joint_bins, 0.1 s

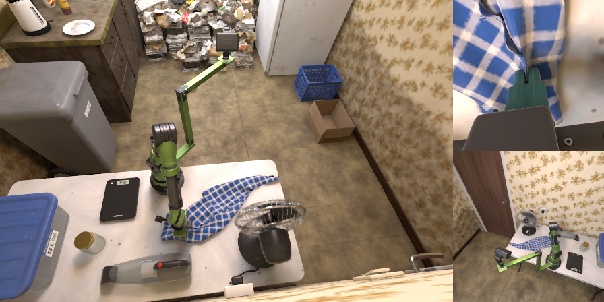R joints -10 18 -41 134 11 40 -98, 257 -136 784, 0 0 -100, 64 -77 0, 3. Camera 534 -223 1819, -32 44 -84, 78 62 3

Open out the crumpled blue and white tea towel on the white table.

132 133 133 128 135 123 124 0
